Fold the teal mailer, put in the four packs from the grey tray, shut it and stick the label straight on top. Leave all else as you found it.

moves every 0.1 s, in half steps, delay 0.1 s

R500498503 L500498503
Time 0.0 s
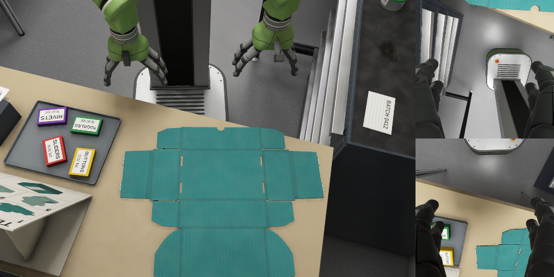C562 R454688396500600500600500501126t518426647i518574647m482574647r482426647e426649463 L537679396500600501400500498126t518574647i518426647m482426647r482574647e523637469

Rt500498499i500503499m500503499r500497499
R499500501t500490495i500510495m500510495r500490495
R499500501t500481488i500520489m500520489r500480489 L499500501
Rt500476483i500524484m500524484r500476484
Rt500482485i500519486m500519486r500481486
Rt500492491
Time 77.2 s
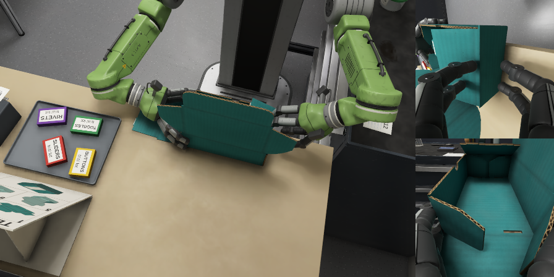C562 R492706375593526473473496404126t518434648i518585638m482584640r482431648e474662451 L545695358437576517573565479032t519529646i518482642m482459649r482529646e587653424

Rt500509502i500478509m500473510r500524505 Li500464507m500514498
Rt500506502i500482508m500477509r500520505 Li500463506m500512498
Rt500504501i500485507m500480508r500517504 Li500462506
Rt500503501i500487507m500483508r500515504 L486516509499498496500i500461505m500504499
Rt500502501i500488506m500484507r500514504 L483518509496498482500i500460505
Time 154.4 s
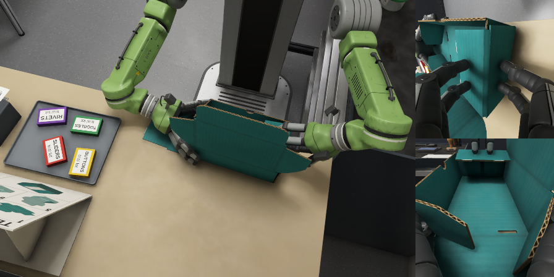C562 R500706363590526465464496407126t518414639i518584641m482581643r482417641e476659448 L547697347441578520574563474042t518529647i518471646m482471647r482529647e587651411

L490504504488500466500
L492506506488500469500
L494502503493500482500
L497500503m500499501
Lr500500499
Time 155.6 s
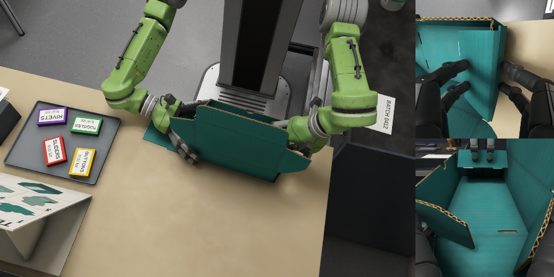C562 R500706363590526465464496407126t518414639i518584641m482581643r482417641e476659448 L546698348464593512587538469043t518529647i518471646m482471647r482529646e582652415

hold
L497504503496500490500
L494506503493500479500i500501501
L494504503493500476500
L494504503491500477500m500501500
L494504503491500477500
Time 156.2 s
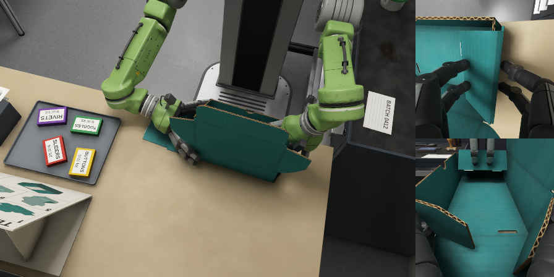C562 R500706363590526465464496407126t518414639i518584641m482581643r482417641e476659448 L546699348475597508591526468042t518529647i518471647m482471647r482529646e579652416

L494504503493500479500
L496502501494500486500
hold
Li500499500r500499501
Li500499499m500499500
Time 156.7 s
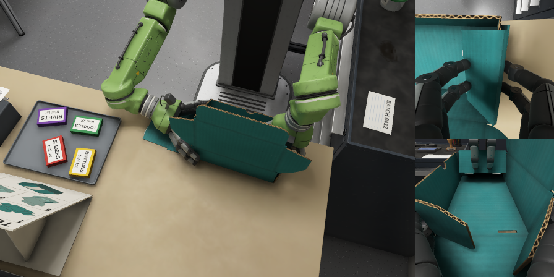C562 R500706363590526465464496407126t518414639i518584641m482581643r482417641e476659448 L545700348490599503594510467042t518529647i518472647m482471647r482529646e576653417

L501500501499500499500
L499496501496502487500t500499499r500499500
L494492503491502475500
L494490503490500470500t500499500
L496490504488500469500m500501500r500499499
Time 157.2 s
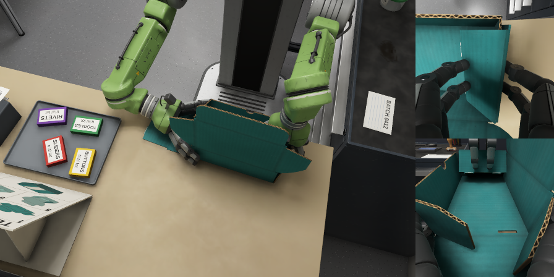C562 R500706363590526465464496407126t518414639i518584641m482581643r482417641e476659448 L545699348499600499594500466043t518529646i518470646m482470647r482530647e573653417

L497490503488500469500
L497490503488500469500i500501500r500498499
L497492503488500469500
L497492503488500469500
L494490503490500470500
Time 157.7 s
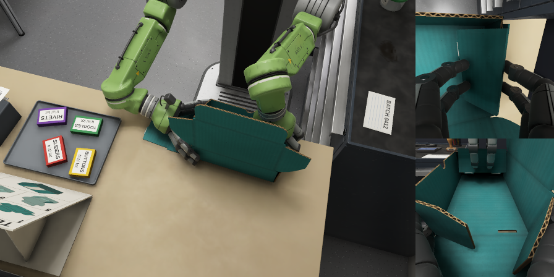C562 R500706363590526464464496407126t518414639i518584641m482581643r482417641e476659448 L544697348528595489590470468043t518529647i518470646m482470647r482530647e566652419

L494490503490500473500m500502499
L497494503493500482500i500501500
hold
hold
Lm500499501
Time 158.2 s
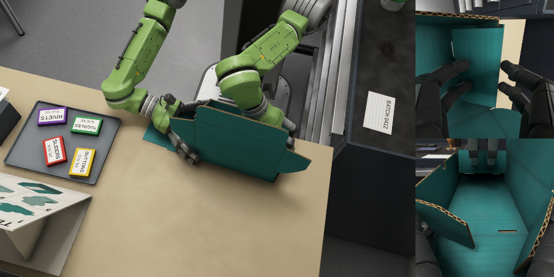C562 R500706363590526464464496407126t518414639i518584641m482581643r482417641e476659448 L544695348546587483582451471043t518529647i518470646m482472646r482529647e561651419

hold
Lr500498500
L500500503t501499499
L499500504499500499500
L497502506499500496500
L496504504499500496500t500499500
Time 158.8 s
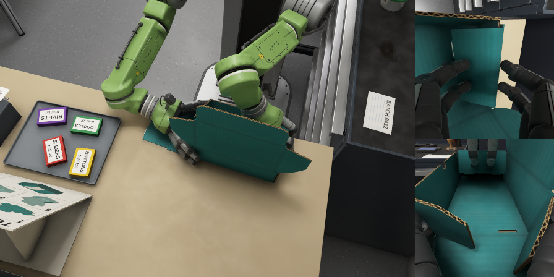C562 R500706363590526465464496407126t518414639i518584641m482581643r482417641e476659448 L543695348546587482582451471042t519529646i518471646m482471647r482529647e561651419

L497502503499498496500
hold
L501500501500500500500
Lt499498500
hold
hold
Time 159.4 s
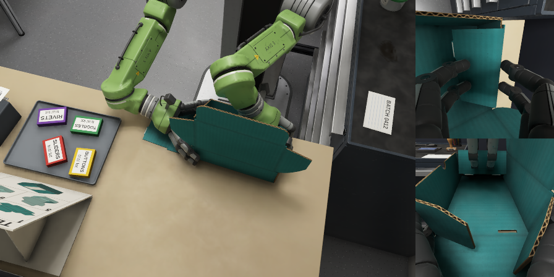C562 R500706363590526465464496407126t518414639i518584641m482581643r482417641e476659448 L543695349548586482581448471042t519529647i518471646m482471647r482530647e560651419

L501496501t500498500r500497499
L501492501499500499500m500500499
L499492501497500494500
L497494503499500493500
L497498503497500494500r500500501
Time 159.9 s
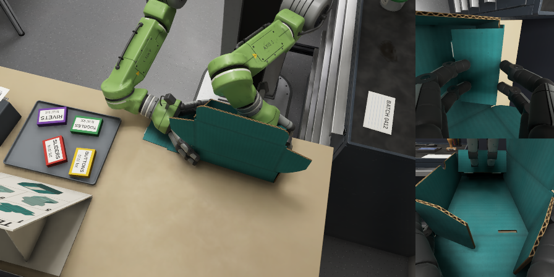C562 R500706363590526465464496407126t518414639i518584641m482581643r482417642e476659448 L542694349550584481579446472040t518528647i518472646m482471646r482527646e560651419

L497502503t500501500m500500501r500502501
L497508503i500499501
L499512501i500498501r500501500
L500514503501500499500
L503514503
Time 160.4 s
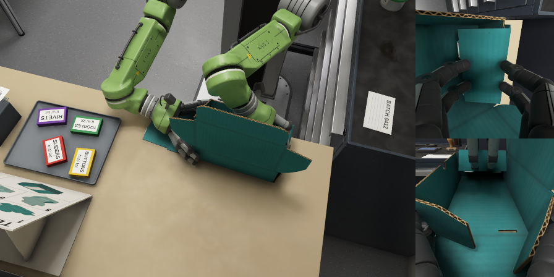C562 R500706363590526465464496407126t518414639i518584641m482581643r482417642e476659448 L541695349552583480578444473041t518529647i518472647m482471647r482531647e558651419

Lr500497500
L504510501r500495500
Li500497501
Lr500494500
Lr500493500
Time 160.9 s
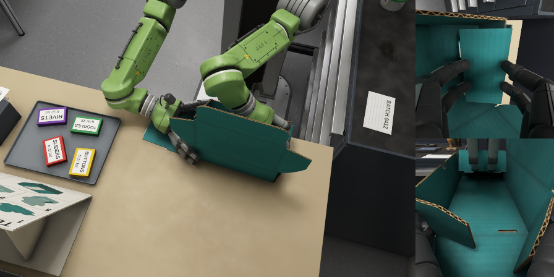C562 R500706363590526464464496407126t518415639i518584641m482581643r482417642e476659448 L541695349553582480578443473042t518530647i518471647m482471647r482533647e558651419

R501500499 Li500498500
R500500497 Li500498500r500492500
Lt500499500r500491499
R500500497 Li500498500
Lt500499500r500490499
hold
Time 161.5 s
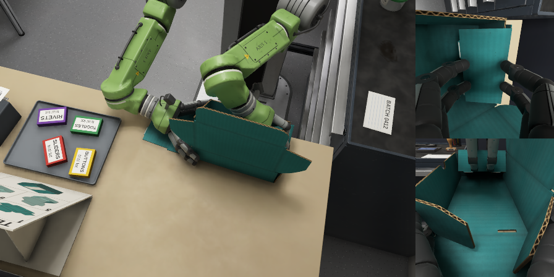C562 R500706362590526464464496407126t518414639i518584641m482581643r482417641e476659447 L541695349553582480578443473043t518529647i518470647m482471647r482532647e558651419

Lr500489499
Li500499500
L504508501504500510500
L504504501509500520500r500488498
L504502501512500525500
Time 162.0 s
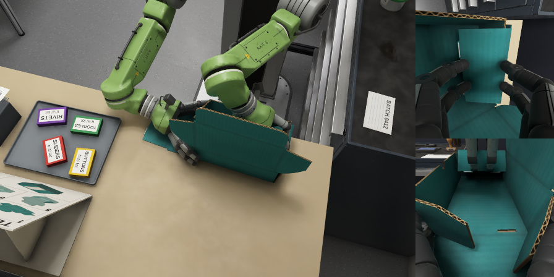C562 R500706362590526464464496407126t518414639i518584641m482581643r482417641e476659447 L541695349551583480579445473043t518529647i518470647m482471647r482532647e558651419

L507502501512500528500i500501500r500487498
L507502501512500528500
L504502501512500528500r500487498
L504502501512502528500t501500500
L504504501512502528500r500487498
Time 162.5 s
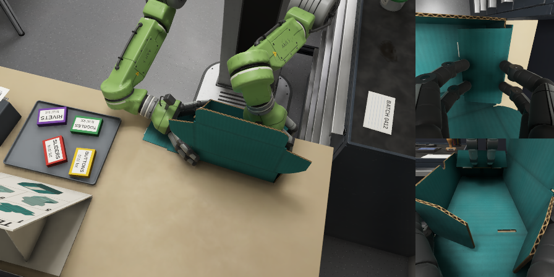C562 R500706362590526464464496407126t518414639i518584641m482581643r482416641e476659447 L541693349531594487589467470041t518528646i518470647m482471647r482530647e564649418

L504504501513500530500t501502500
L504504501513500530500t500504501
L504506501512502523500t500505501r500490499
L503510503t500507502r500491499
Lt500508502r500492499
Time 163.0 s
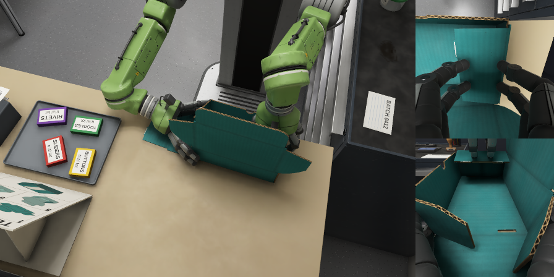C562 R500706362590526464464496407126t518414639i518584641m482581643r482417641e476659447 L541691349508600495594491468038t519524645i518471647m482471647r482527646e570648417

Lt500509502
Lt499510502r500493500
Lr500493500
L503516503t499511502r500493500
L503520503r500493500
R501500499 L503524503t500511502
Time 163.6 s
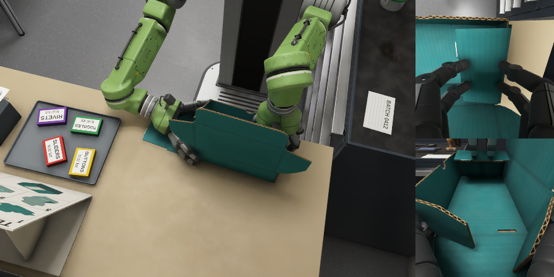C562 R500706362590526464464496407126t518414639i518584641m482581643r482417641e476659447 L541691349507600495594492468040t518526646i518471647m482471647r482528646e570648417

L503526503t500511502r500493499
L503528503
L503528503504502504500
Lt500505501i500501500m500502500r500493500
Lt500496500i500507499m500508498r500490499
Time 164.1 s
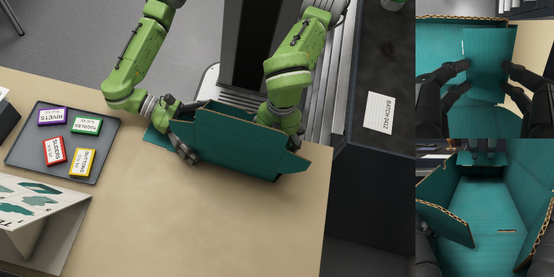C562 R500706362590526464464496407126t518414639i518584641m482581643r482417641e476658447 L541692349508600495594491468044t519531646i518471647m482471647r482533646e570648417

Lt500494499i500509498m500510497r500489498
Lt500494499m500507498
Lr500493500
hold
Lt500503501i500499500m500499500r500499501
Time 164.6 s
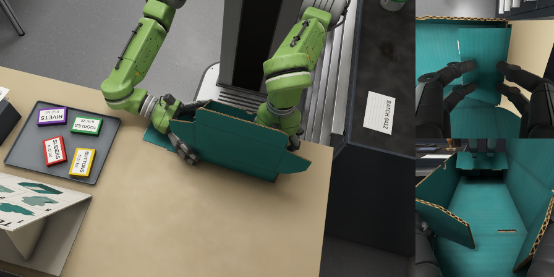C562 R500706362590526464464496407126t518414639i518584641m482581643r482417641e476659447 L541692349508600495594491468027t519522644i518479645m482480644r482525644e570648417

Lt500505502i500497501m500497501r500502502
Li500496501m500496501
Lt500506502i500496501m500496501r500505501
Lt500505502i500497501m500497501r500505501
Lt500505502i500497500m500497500
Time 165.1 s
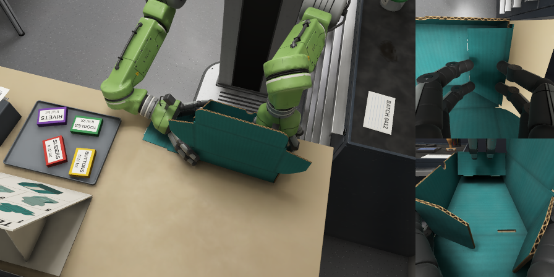C562 R500706362590526464464496407126t518414639i518584641m482581643r482416641e476659447 L541692349508600496594492467032t519524644i518476646m482477645r482525645e570648417

L506518503501500501500i500497500m500497500r500505501
L503520503498500490500
L503522503493500476500m500499501r500505502
L503522503490500470500
L503520503488500469500t500504502i500501500m500501500r500503502
